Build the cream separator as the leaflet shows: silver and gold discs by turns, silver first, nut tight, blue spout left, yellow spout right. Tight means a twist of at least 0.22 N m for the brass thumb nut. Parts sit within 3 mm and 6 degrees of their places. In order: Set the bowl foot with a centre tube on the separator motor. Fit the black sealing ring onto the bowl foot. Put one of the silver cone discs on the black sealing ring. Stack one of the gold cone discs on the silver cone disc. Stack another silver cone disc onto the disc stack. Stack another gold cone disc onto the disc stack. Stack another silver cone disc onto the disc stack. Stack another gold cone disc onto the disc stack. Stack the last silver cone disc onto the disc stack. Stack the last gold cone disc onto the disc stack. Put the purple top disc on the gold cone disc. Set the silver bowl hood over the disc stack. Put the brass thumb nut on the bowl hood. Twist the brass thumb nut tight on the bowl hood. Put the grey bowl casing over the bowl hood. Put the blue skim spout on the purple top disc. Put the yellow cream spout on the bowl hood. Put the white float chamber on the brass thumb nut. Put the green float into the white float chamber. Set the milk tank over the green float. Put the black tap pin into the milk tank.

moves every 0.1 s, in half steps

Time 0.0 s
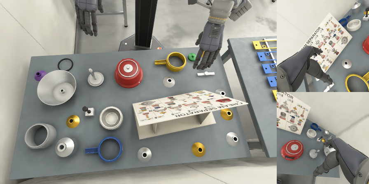C570 R463614366500600500483500402096t515488623i521606624m504606625r487607622l472604602e522603422 L566631340500600500517500598096t515512623i521394624m504394625r487393622l472396602e620627404

R497500503 L497498503
R496498501
R493490495496502501500 L500498503
R488478489490506501500e487508485
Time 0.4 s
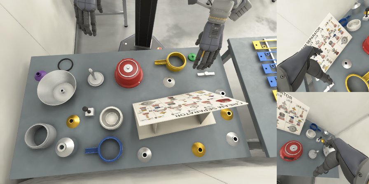C570 R462613365500600498481498402096t515488623i521606624m504606625r487607622l472604602e521603422 L566631340500600500517500598096t515512623i521394624m504394625r487393622l472396602e620626404

R480464480483510502500e482520476
R475454472478512506500e473526470
R469442466474512507500e464528463
R468432461471512507500e453528456
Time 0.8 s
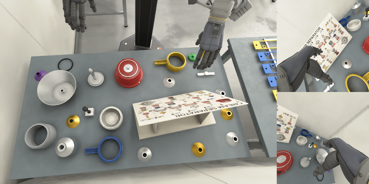C570 R457601357495598481473480406096t515488623i521606624m504606625r487607622l472604602e516608415 L566630340500600500517500598096t515512623i521394624m504394625r487393622l472396602e620627403

R472428460468512507500e442536453
R477426459468510510500e433544452
R484430458468506512500e420546453
R493440456471504513500e415548458
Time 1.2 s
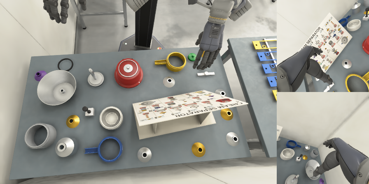C570 R453585347485590459470457415096t515488623i521606624m504606625r487607622l472604602e501616405 L566631340500600500517500598096t515512623i521394624m504394625r487393622l472396602e620627404

R503456452478500512500e406548464
R511480450484496512500e401552473
R514508450491494508500e396552483
R516536448500492506500e393550491
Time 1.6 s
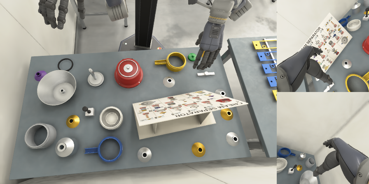C570 R455583335479584451476447419096t515488623i521606624m504606625r487607622l472604602e480626398 L566630340500600500517500598096t515512623i521394624m504394625r487393622l472396602e620627404

R513566451508492503500e394548501
R507592456516494497500e397546511
R501612465520496493500e403542520
R491628475526498490500e409540527
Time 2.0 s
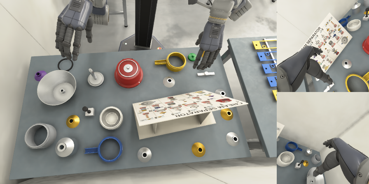C570 R457605326481591462479459412096t515488623i521606624m504606625r487607622l472604602e457636400 L566631340500600500517500598096t515512623i521394624m504394625r487393622l472396602e620627404

R485636486529500487500e418534531
R480636499529502485500e426530534
R478628509529506482500e437526535
R479616516528508483500e449522533
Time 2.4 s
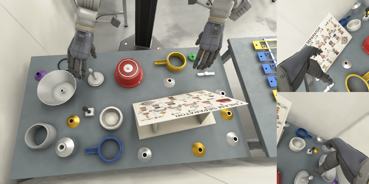C570 R454635326491598484472483406096t515488623i521606624m504606625r487607622l472604602e441643407 L566631340500600500517500598096t515512623i521394624m504394625r487393622l472396602e620627404

R482600522525508486500e460518530
R485582522521508487500e469514525
R488562519515506489500e478510520
R492540515510504493500e485506513
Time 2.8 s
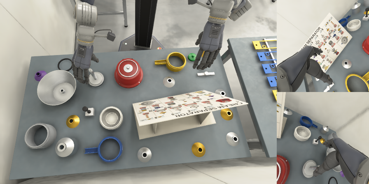C570 R451652330499600499466499406096t515488623i521606624m504606625r487607622l472604602e433647413 L566630340500600500517500598096t515512623i521394624m504394625r487393622l472396602e620627404

R495518510e493502504
hold
R500498503500500500500
hold
hold
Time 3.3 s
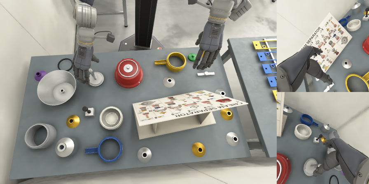C570 R451653331500600500466500406096t515488623i521606624m504606625r487607622l472604602e432647414 L566630340500600500517500598096t515512623i521394624m504394625r487393622l472396602e620627404

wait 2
R497498503
hold
R498498504
hold
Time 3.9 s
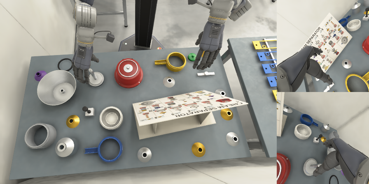C570 R451653331500600500466500406096t515488623i521606624m504606625r487607622l472604602e432647414 L566631340500600500517500598096t515512623i521394624m504394625r487393622l472396602e620627404

hold
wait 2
Ri501500500m501500500r500484501l500495502
Ri502500500r500456492l502471507
Ri502500500m502500500r502438465l506442491
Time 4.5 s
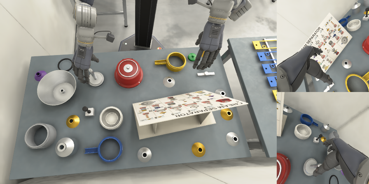C570 R451653331500600500466500406096t515488623i522605624m505606625r487573618l473584608e432647414 L566631340500600500517500598096t515512623i521394624m504394625r487393622l472396602e620627404

Rr503453448l507442463
Rr502480458l505468455
Rr501497481l501493468
Rl500500490
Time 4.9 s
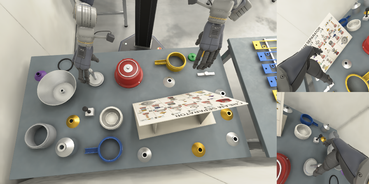C570 R451653331500600500466500406096t515488623i523606624m506606625r490540570l479538563e432647414 L566631340500600500517500598096t515512623i521394624m504394625r487393622l472396602e620627404

Rt500502501i501496501m500498500r500501496l500501495
R489498512500494500500t500511501i500486501m500489500
R479500527500488500500t500511501i500486501m500488500
R473506532499486499500t500513500i500489500m500488500r500500499
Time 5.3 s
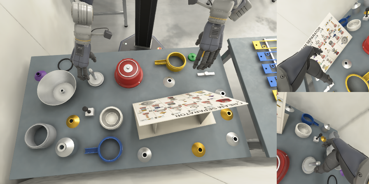C570 R448653335500600500471500404080t515498624i523591626m506595625r490541566l478539560e431649416 L566631340500600500517500598096t515512623i521394624m504394625r487393622l472396602e620627404

R471512534499484499500t500512500i500489500m500488500
R479516524500484500500t500513500i500489500m500488500
R491518514500488500500t500507500i500490500m500488500
R497514505t500505500i500496500m500495500
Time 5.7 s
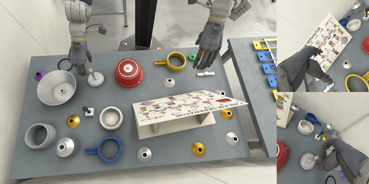C570 R444657339500600500481500402054t515511624i523579626m506581625r490540566l478539560e428654422 L566630340500600500517500598096t515512623i521394624m504394625r487393622l472396602e620627404

R498508504500498500500t500504500i500497500m500495500
hold
Rt499500500m500499500
Rt500507499i500496499m500496499r500500499l501500499
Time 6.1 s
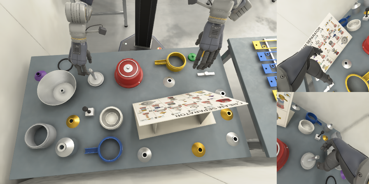C570 R444658339500600500482500402049t515514624i523577626m506578625r490540566l478539559e428654423 L566630340500600500517500598096t515512623i521394624m504394625r487393622l472396602e620627404

Rt500501500i500499500m500499500r500499500l501500500
R500500503t500501500i500498500m500499500r500500501
R500520503t500504500i500496500m500496500r500500501
R501546501t500504500i500495500
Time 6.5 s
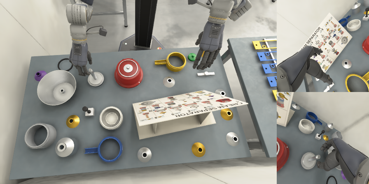C570 R444661339500600500482500402040t515518624i523573625m506574625r490540566l479539559e428655424 L566630340500600500517500598096t515512623i521394624m504394625r487393622l472396602e620627404

R501560501501500499500t500504500i500495500m500495500
R499566501t500504500i500495500m500496500
R499558501i500495500m500496500
R500544503t500504500i500495500m500496500
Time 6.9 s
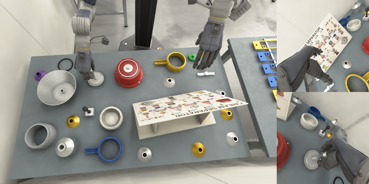C570 R444674339501600501482501402030t515523624i523567625m506569625r490540566l479539559e431661430 L566630340500600500517500598096t515512623i521394624m504394625r487393622l472396602e620627404

R500524503t500504500i500495500m500496500
R500508503i500495500m500496500
Rt500504500i500495500m500496500
Rt500504500i500495500m500496500
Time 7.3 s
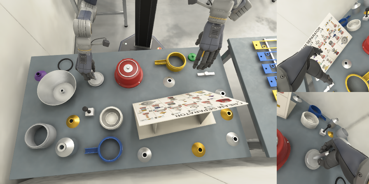C570 R444676339501600500482501402020t515527624i523560626m506564625r490540566l479539559e432663431 L566630340500600500517500598096t515512623i521394624m504394625r487393622l472396602e620627404

Rt500504500i500495500m500496500
Rt500504500i500495500m500496500
Rt500504500i500494500m500495500
Rt500499500i500500499m500495500
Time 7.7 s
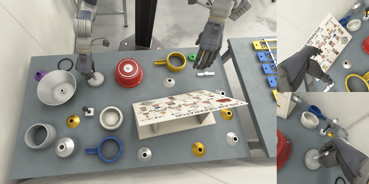C570 R444676339501600500482501402013t515530625i524556626m506558625r490540566l479539559e432663431 L566630340500600500517500598096t515512623i521394624m504394625r487393622l472396602e620627404

Rm500495500
Rt500503500i499496499m500500499
Rt501512498i499491499m500497498r500500498l500500499
Rt501517495i498489497m500495496r500500497l500500497
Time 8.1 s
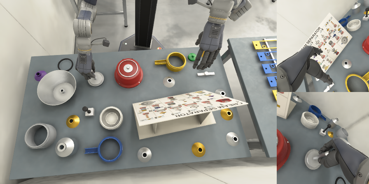C570 R444676339501600500482501402010t515531625i524555626m506557625r490540565l479539559e432662431 L566630340500600500517500598096t515512623i521394624m504394625r487393622l472396602e620627404

Rt501515495m500494497r500500497
Rt501515495i498490496m500493497r500500497l501500497
R499496501r500500497
R500474503m500494498r500500497l501501498e488486489
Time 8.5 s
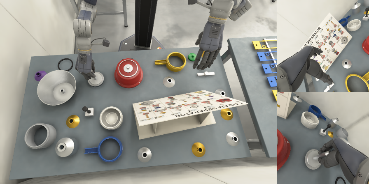C570 R444676339501600501482501402009t515531624i525554626m506557625r490540562l479539555e432662431 L566631340500600500517500598096t515512623i521394624m504394625r487393622l472396602e620627404

R501442501i497490497r500500497l500500498
R508414503t503517495i496490496m499492497r500500497l500500498
R521398505t503519494i496489496m499491496l500500498
R539400508t504521493i496487495m499491496r500501498l500501498
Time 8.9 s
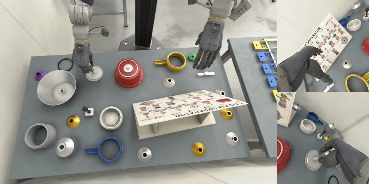C570 R447657340500600500482500402009t514531624i524554626m506556625r490540559l479540553e429656424 L566630340500600500517500598096t515512623i521394624m504394625r487393622l472396602e620627404

R557410510
R574430514r500501499l500501499
R588450515500498500500r499501499l500501499
R597472518e533478465
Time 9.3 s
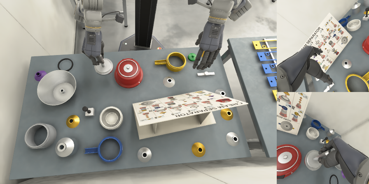C570 R465645342500600500482500402009t515531624i523554626m506556625r490541557l478541551e434648413 L566631340500600500517500598096t515512623i521394624m504394625r487393622l472396602e620627404

R601488520e540486470
R600502518r500501499e547494474
R598512517e549498480
R574516514
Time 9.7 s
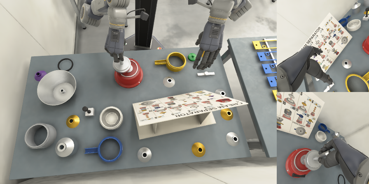C570 R487646346500600500483500402009t515531624i523554626m506556625r490542556l478541551e443646408 L566630340500600500517500598096t515512623i521394624m504394625r487393622l472396602e620627404

R545520511
R522516507
R510508505
R503500503 L497498503
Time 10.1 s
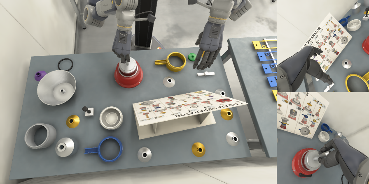C570 R491649347500600501482501402009t515531624i523555626m506556625r490542556l478541551e447648408 L566631340500600500517500598096t515512623i521394624m504394625r487393622l472396602e620627404

hold
hold
R500498503499500501500i497486494m500493497r500501499
R500498503496500501500
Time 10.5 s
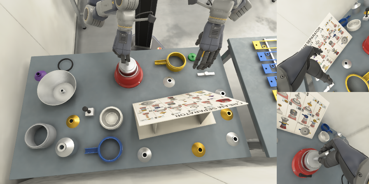C570 R492650347500600500482500402009t515531624i524554626m506556625r490542556l478541551e447648409 L566631340500600500517500598096t515512623i521394624m504394625r487393622l472396602e620627404

R498498504
R497500503497500500500
R498502504496500501500
R498504504
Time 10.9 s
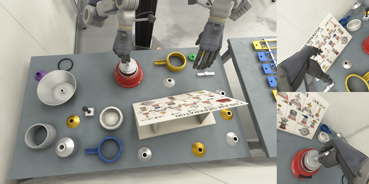C570 R492651347499600497483497402009t515531624i524554626m506556625r490543556l478541551e447649410 L566631340500600500517500598096t515512623i521394624m504394625r487393622l472396602e620627404

R500504503
R499506501499500499500
R499510501
R497512503
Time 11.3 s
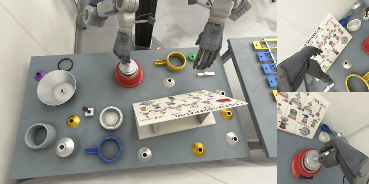C570 R492653347500600496483496402009t515531624i524554626m506556625r490543556l478541551e446651411 L566631340500600500517500598096t515512623i521394624m504394625r487393622l472396602e620627404

R498508504500498500500
R498504504500494500500
R500502503500482500500
R500500503500470500500
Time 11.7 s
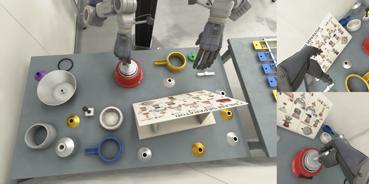C570 R492655347500600497492497400009t515531624i524554626m506556625r490543556l478541551e445652413 L566631340500600500517500598096t515512623i521394624m504394625r487393622l472396602e620627404

R497498503500464500500
R497496503499462499500
R500496503499462499500e477500510
R500496503500464500500
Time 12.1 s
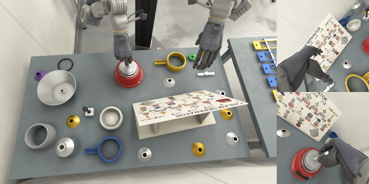C570 R492655347501600497521496402009t518531625i524555626m506555625r490543556l478541551e441653415 L566630340500600500517500598096t515512623i521394624m504394625r487393622l472396602e620627404

R500496503500476500500i497485494m500495498
hold
Rt499521493
hold
R500496503499502499500
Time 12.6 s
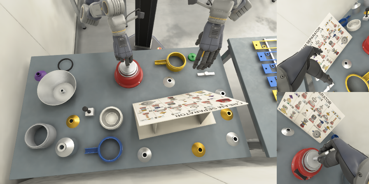C570 R492655347501600497527496404008t518532625i525553626m506555625r490543556l478541551e439653416 L566631340500600500517500598096t515512623i521394624m504394625r487393622l472396602e620627404

R500498503500512500500
R499500501500522500500
R499502501500526500500
R498502504500526500500
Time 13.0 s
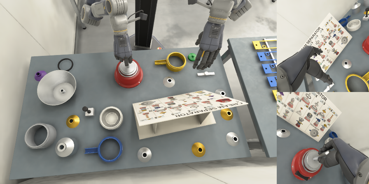C570 R492655347501600496514496401008t516532624i525553626m506556626r490543556l478541551e441654415 L566631340500600500517500598096t515512623i521394624m504394625r487393622l472396602e620627404

R500502503500516500500
hold
R499500501
hold
R499502501t501515495i496490496m500494497
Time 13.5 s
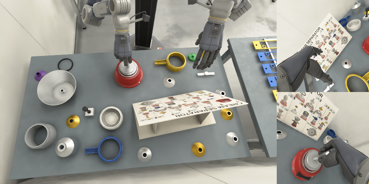C570 R492655347501600496507496400008t515532624i525552626m506557626r490543556l478541551e442654415 L566631340500600500517500598096t515512623i521394624m504394625r487393622l472396602e620627404

Rt500505499i499497499m500498499
R499500501t500499500i500501500m500501500
Rt500499500i501502500m500502500
R497494503t500498500i500504500m500503500
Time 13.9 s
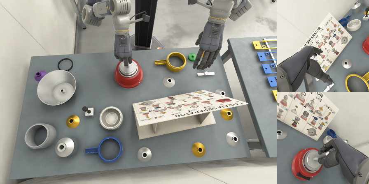C570 R492655347501600496507496400012t515529625i525554626m506559626r490543556l478541551e442654415 L566631340500600500517500598096t515512623i521394624m504394625r487393622l472396602e620627404

R497474503t501497500i500505500m500504500
R494456503500502500500t500492500i500514500m500509500r500499504l500500503
R474462504500506497500t500494500i499512500r500499503l500499503
R449482506502510496500t500499500i499508500r500498506l501498506
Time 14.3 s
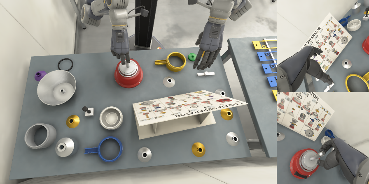C570 R488648347502600496504496400029t515523625i525567626m506567626r490542559l478541554e442650412 L566631340500600500517500598096t515512623i521394624m504394625r487393622l472396602e620627404

R422506508502514493500t500503500m500501500r500499504l500499503e464516529
R407522510502516490500l500500503e459528544
R417526510502514490500i500499500r500500502l500500502
R442520507500510494500r500500502
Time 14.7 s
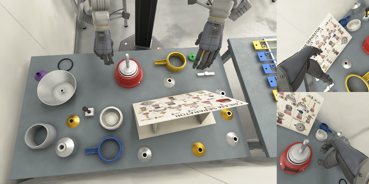C570 R471653349508600497493498400027t515526625i524567626m506567626r490541563l478540558e435656420 L565630340500600500517500598096t515512623i521394624m504394625r487393622l472396602e620627404

R471510504r500500502
R491502502r500500502l500500501
hold
hold
Ri500501500r500500501
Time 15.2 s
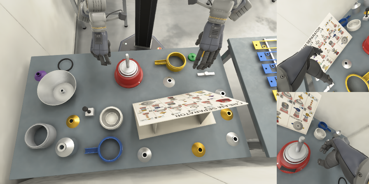C570 R469653349508600497492498400026t515526625i524567626m506567626r490541565l478540559e434657422 L566631340500600500517500598096t515512623i521394624m504394625r487393622l472396602e620627404

Rt500496500i499506501m500496497
Rt500485502i497518502m499484486
Rt500472500i495529500m499479469l501499501
Rt500469498i493530497m500482459
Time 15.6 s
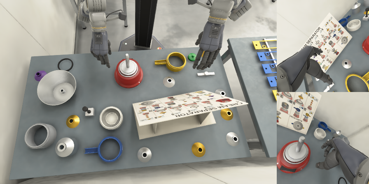C570 R469653349508600497492498400049t515506626i520591627m505547601r490541566l479539560e434657422 L566631340500600500517500598096t515512623i521394624m504394625r487393622l472396602e620627404

Rt500476497i494520496m501493466
Rm501498484
Rm501499494
Rm500500497
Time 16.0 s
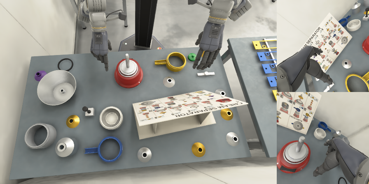C570 R469653349508600497492498400071t515488623i515605624m506543576r490541566l479539560e434657422 L566631340500600500517500598096t515512623i521394624m504394625r487393622l472396602e620627404

R497498505501502499500t500504501i499496501
R486494526500504497500t500512501i499489501
R470492551500506494500t500515500i500488501
R455496570502510493500t500513497i500487495
